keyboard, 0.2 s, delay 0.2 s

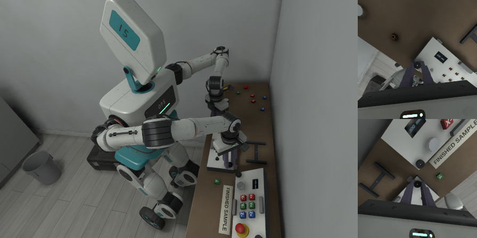R 100 817 570, 0 100 0, -93 0 -36, 24. L 81 816 838, 0 100 0, 53 0 -85, 23. Base. Camera 868, -11 67 74, 99 16 0

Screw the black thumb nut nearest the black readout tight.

R> e10 x12 L> x11
